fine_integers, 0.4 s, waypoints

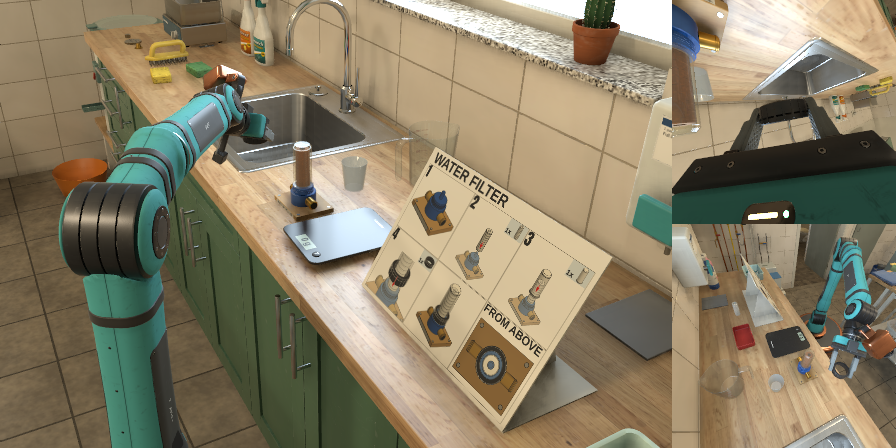R 548 579 155, 62 54 -58, -66 76 0, 58. Base. Camera -93 -766 771, 47 73 -50, 84 -54 0
54780,57887,15478,-7742,20736,4018,5823,0,0,0

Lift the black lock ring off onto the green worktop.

53247,60638,7687,-3882,21535,1947,4823,0,-2,0
